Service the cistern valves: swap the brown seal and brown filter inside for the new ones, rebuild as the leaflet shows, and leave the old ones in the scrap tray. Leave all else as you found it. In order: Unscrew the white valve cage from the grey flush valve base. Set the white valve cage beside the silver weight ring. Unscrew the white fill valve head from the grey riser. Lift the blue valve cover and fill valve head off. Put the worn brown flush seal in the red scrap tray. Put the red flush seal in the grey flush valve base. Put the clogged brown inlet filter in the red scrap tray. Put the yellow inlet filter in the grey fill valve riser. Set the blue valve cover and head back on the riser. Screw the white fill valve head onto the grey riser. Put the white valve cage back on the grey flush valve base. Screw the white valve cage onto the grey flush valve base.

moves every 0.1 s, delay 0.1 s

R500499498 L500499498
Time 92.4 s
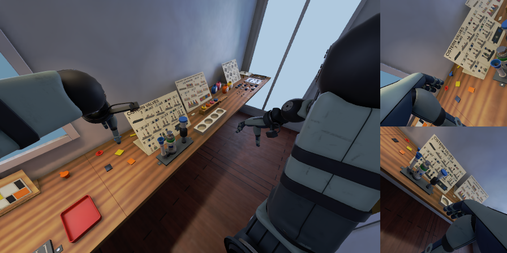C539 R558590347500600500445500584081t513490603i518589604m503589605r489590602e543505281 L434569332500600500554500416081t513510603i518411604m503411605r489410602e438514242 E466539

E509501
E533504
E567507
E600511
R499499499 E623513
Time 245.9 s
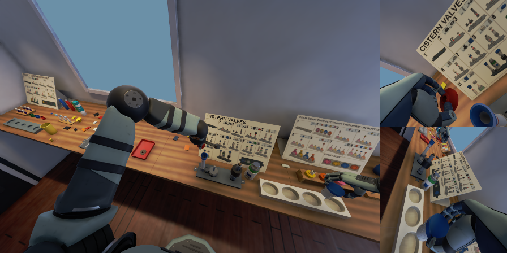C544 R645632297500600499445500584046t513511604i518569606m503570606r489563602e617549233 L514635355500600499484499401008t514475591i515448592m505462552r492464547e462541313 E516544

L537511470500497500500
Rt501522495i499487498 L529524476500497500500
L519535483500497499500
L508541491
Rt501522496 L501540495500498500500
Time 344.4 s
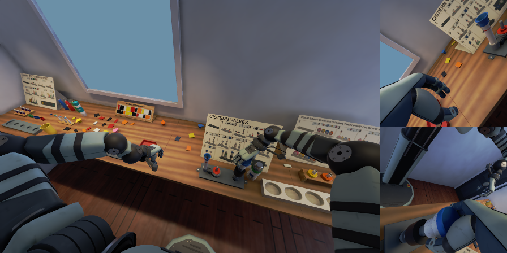C544 R564641331500600500405500470041t513509605i518564605m503563605r489565602e583555281 L457638337500600500464500407028t513481605i520441605m505440605r492466555e389561292 E516544

R500500499500505500500t501520497i499490498m500494499
R500500500500525500500t503536489i499482495m500490497r500496500
R500499500500546500500t505541482i499476491m501487495
R500499499501557500500t503531489i499480494m501491497e522472475
R499499499501558500500t502521494i499486496m500494498
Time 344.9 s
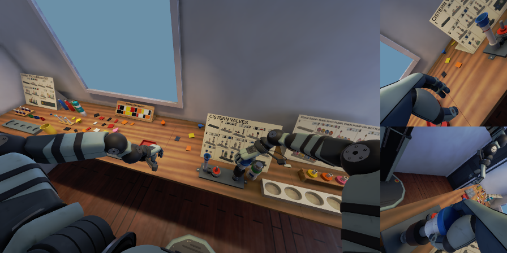C544 R564642331500600500400500504028t513519604i518560605m503558605r489558602e586550278 L457638337500600500464500407028t513481605i520441605m505440605r492466555e389561292 E516544

R499499499500557500500m500494498
R499499499500557500500t502516496i499490497m500496498
R499499500500558500500t502512498i500492499m500497499
R499498499500557500500t501509499i500494499m500498499
R498498499500554499500t501508499i500493499
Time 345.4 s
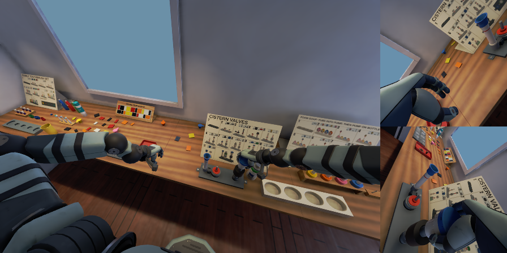C544 R564642331500600500454500589029t512517604i518560605m503559604r489557602e591539268 L457638337500600500464500407028t513481605i520441605m505440605r492466555e389561293 E516544

R498498499499552499500t502511498i499491498m501497499
R498498500500551500500t503514497i499489498m501496499
R498498500500550500500t503517496i499488497m501495498
R499498500500552500500t503519496i500487497
R499498500500555499500m500494498
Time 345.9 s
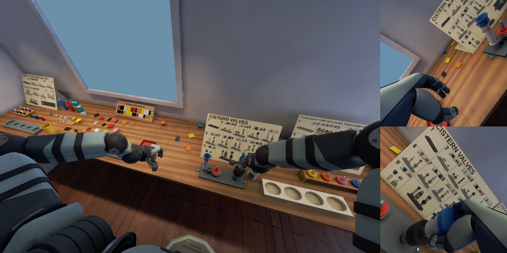C544 R564642331500600500544500590030t512517604i517560605m503559605r489557602e572535277 L457638337500600500464500407028t513481605i520441605m505440605r492466555e389561292 E516544

R499497499500549499500t502509499i500493499m500497500
R499497499500536500500t500499500i499500500m500500501
R499498499500521500500i499501500m500501500r500501500
R499498499500509500500
Rt501500500i500501500m500501499r500502500
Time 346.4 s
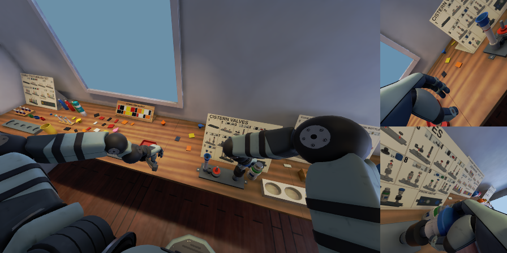C544 R564642331500600500592500538033t511515604i518561605m503560605r489557602e557541284 L457638337500600500464500407028t513481605i520441605m505440605r492466555e389561292 E516544

R500500499t501499500r500502500
R500500499500487500500t501495500i500505500m500505500r500506500
R500500499500465500500t501492500i500508500m500509500r500510500
R501500498500450500500t501494500i500508499r500510500e536483484
R502500497500447500500t501497500i500504500m500504500
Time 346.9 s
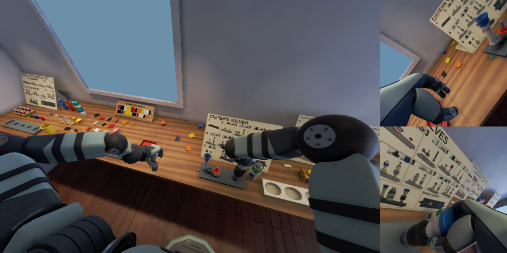C544 R564642331500600500582500557042t512512604i518567605m503566605r489564603e560539282 L457638337500600500464500407028t513481605i520441605m505440605r492466555e390561292 E516544

R502500497500448501500i500501500
R501499499500449501500t500500501i500499501
R500499500500449500500i500499500
R500500499500446500500
R501500499500443501500
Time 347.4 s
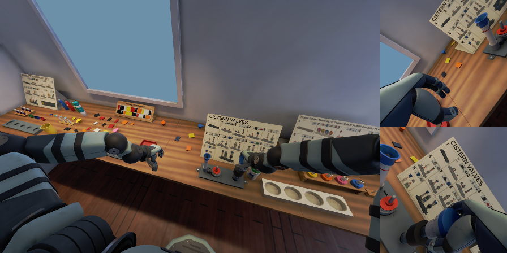C544 R563642331501600499503501600049t512508605i518570605m503570605r489570602e582535272 L457638337500600500464500407028t513481605i520441605m505440605r492466555e389561293 E516544

R502499499500442501500
R501499499500442501500
R500499499500442501500
R500499499500442501500
R501499499500442500500
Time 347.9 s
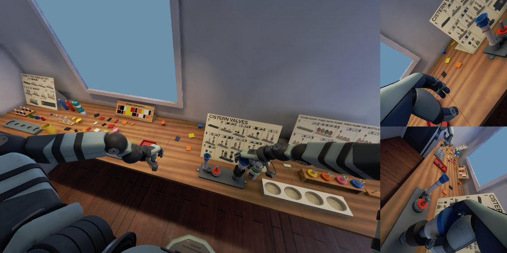C544 R563642331500600500416500554048t512509605i518570605m503570605r489570602e590543272 L457638337500600500464500407028t513481605i520441605m505440605r492466555e389561293 E516544

R501500498500445500500i500498500m500499500r500498500
R500499498500458500500t500504499i500495500m500495500r500495500
R499499498499474500500t500508499m500492500
R499499498500488500500t500510500i500495500m500495500r500495500
R500500497500496500500t500504500i500495500m500496500r500494500
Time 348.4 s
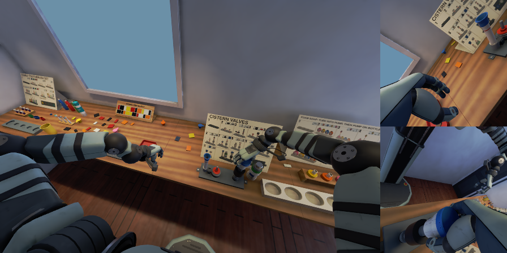C544 R564641331500600500404500474041t512512604i518566605m503566605r489566603e583555281 L457638337500600500464500407028t513481605i520441605m505440605r492466555e389561292 E516544

Rt500498500m500496500
Rt501506499i500497500m500499500r500495500
Rt503525494i500489498m500495499
Rt504534489i499484496m500493498
R500499498500504500500t504535486i499481494m500492497
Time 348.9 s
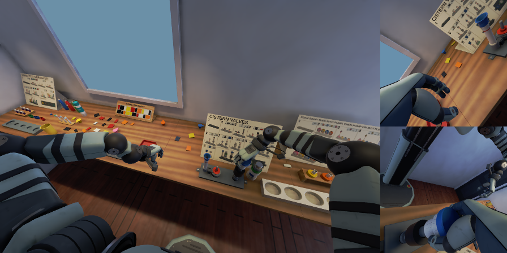C544 R564641331500600500405500470032t512517604i518561605m503561605r489559603e583556282 L457638337500600500464500407028t513481605i520441605m505440605r492466555e389561292 E516544

R499499498500524500500t503528490i499483495m501494498
R498499498500545500500t503526491i500484496m501495498
R498499498501556500500t503524493i500486497m501496499e521471475
R498499497501558500500t502521494i499488497m500497499
R497499498500558500500t502518496i499490498
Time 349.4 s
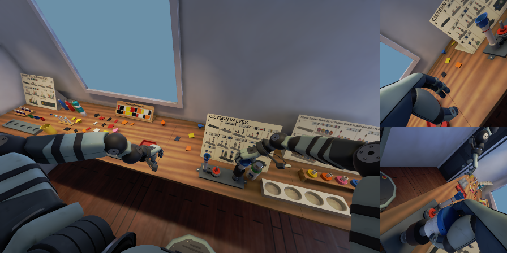C544 R564642331500600500403500522029t512519604i519561605m504559604r489559603e588547275 L457638337500600500464500407028t513481605i520441605m505440605r492466555e388561292 E516544

R497499498499558500500t503515496i499491498m500498499
R497499499500558499500t504514497
R497499499500558499500
R497499499500555499500t504520495i499488497m500496499
R497499499501553500500t504525493i499485497m500495499
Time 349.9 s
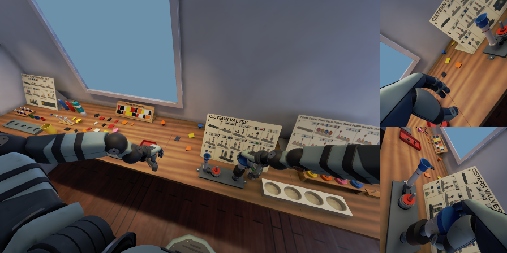C544 R564642331500600499470501595030t512518604i518562605m503560604r489559603e589537269 L457638337499600500464500407028t513481605i520441605m505440605r492466555e388561293 E516544

R498499499501551500500t504526492i499484496m501494499
R498499500500550499500
R498499501500552499500t505524492i499484496
R498499501501556499500t505522493i499485496m500495498
R499499500501551500500t503513497i499492498m500497499
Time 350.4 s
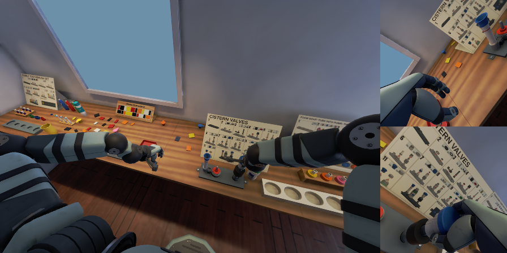C544 R564642331500600499558501581029t511519603i518562605m503560605r489559603e567536280 L457638337500600500464500407028t513481605i520441605m505440605r492466555e389561293 E516544

R499499500501537500500t500501500i500499500m500499500
R500499500500522500500t500499500i501500500m501500500r500501500
R500498500i501500500m500501500
R500499500500503500500t501500500i500501500r500502500
Rt501499500m500501500r500502500
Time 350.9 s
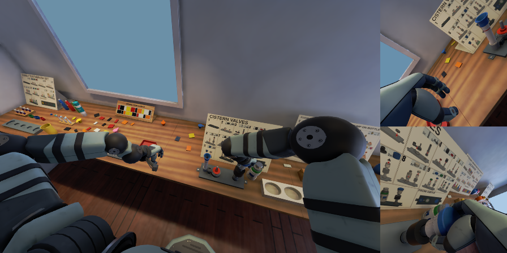C544 R564642331500600500593500537033t511517604i518563605m503562605r489559603e556542285 L457638337500600500464500407028t513481605i520441605m505440605r492466555e389561293 E516544

R500499500500490500500t501496500i499504500m501504500r500505500e508499498
R501500500500467500500t501491500i499508500m501508500r500509500
R501500499500450500500i499509500m501508500r500509500
R502498497501446500500t501495500i500504500m500504500
R501498497501448500500t501499501i500499501
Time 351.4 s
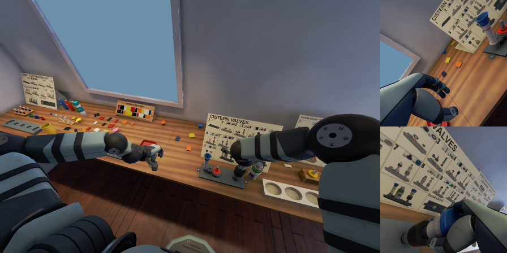C544 R564642331500600499571500570047t512510604i517571605m504569605r489568603e564538281 L457638337500600500464500407028t513481605i520441605m505440605r492466555e390561292 E516544

R501499498500449500500
R501499500500449501500i500498500
R501499500500447501500
R501499499501444501500
R501499499501442501500
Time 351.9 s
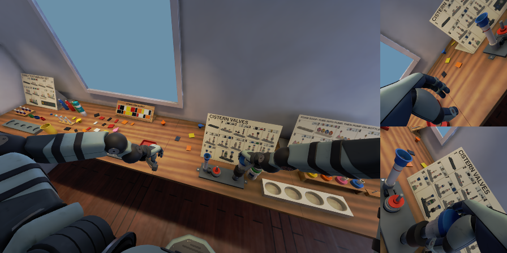C544 R563642331501600499486501599048t513509605i517570605m503570605r489570603e586536270 L457638337500600500464500407028t513481605i520441605m505440605r492466555e389561293 E516544

R502499498500442501500
R501499499500442500500
R501500499500442500500
R500500499500442500500
R500499498500444500500t500499499i500498500m500499500r500499500
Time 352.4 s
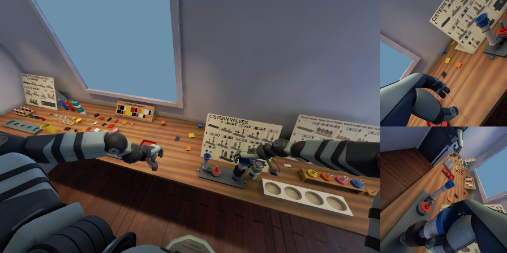C544 R563642331500600500407500537048t513509605i517570605m503570605r489570603e589545273 L457638337500600500464500407028t513481605i520441605m505440605r492466555e389561293 E516544

R500499498499456500500t500499500i500495500m500496500r500495500
R500499497499472500500i500492500m500492500r500492500
R500499497500487500500i500495500m500490500r500490500
R501500498500496500500i500495500m500496500r500494499
R501500498i500495500m500496500r500496499
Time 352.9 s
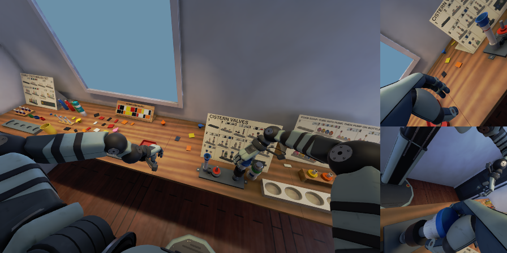C544 R563641331500600500404500471042t513508605i517563605m503563605r489563603e583555281 L457638337500600500464500407028t513481605i520441605m505440605r492466555e389561292 E516544

Rt500501500i501500500m500501500
Rt500512499i500496499m500497500r500497500
Rt502527495i500488497m500494499
Rt504541486i499478493m500488496r500497500
Rt504539483i499474490m500487495
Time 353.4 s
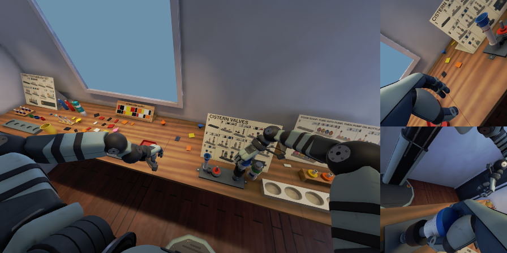C544 R564642331500600500404500471031t513516604i518560605m503559605r489558602e583556282 L457638337500600500464500407028t513481605i520441605m505440605r492466555e389561292 E516544

Rt504538483i499471489m501485495r500498500
Rt504536484m501485495r500496500
R499499498500501499500t503533487i500474491m501486496
R499499498500512499500t502530489i500478493m501488496
R499499498501525499500t502525492i500481495m501490497
